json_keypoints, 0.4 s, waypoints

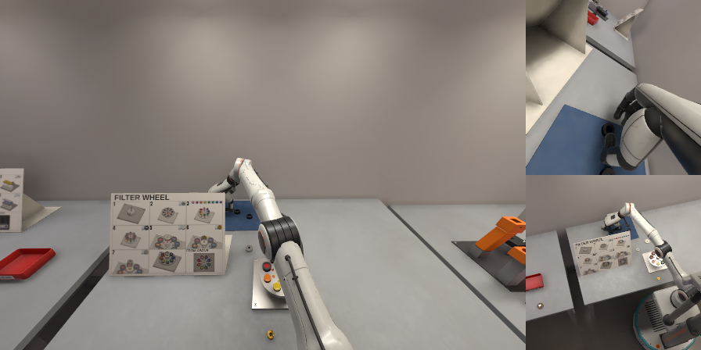R 776 362 21, 0 0 -100, 22 97 0, 22, tips 24 36 155, 24 96 157, 9 62 105, -14 57 94, -30 55 85. Base. Camera 34 155 629, 88 -2 -47, -3 -100 0
{"arm": {"points": [775.8, 362.4, 141.1, 771.1, 341.7, 21.2, 780.4, 382.2, 21.1], "thumb": [24.2, 36.2, 154.5], "index": [23.9, 96.4, 156.6], "middle": [8.6, 61.7, 105.5], "ring": [-13.9, 56.9, 93.5], "little": [-30.0, 55.3, 84.6]}, "base": [0.0, 0.0, 0.000]}

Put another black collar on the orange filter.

{"arm": {"points": [773.9, 359.5, 139.6, 769.2, 338.9, 19.7, 778.4, 379.1, 19.5], "thumb": [24.3, 36.3, 154.5], "index": [23.8, 96.4, 156.5], "middle": [8.3, 62.3, 105.6], "ring": [-14.6, 56.9, 94.2], "little": [-30.4, 55.4, 85.1]}, "base": [0.1, -0.2, 0.000]}
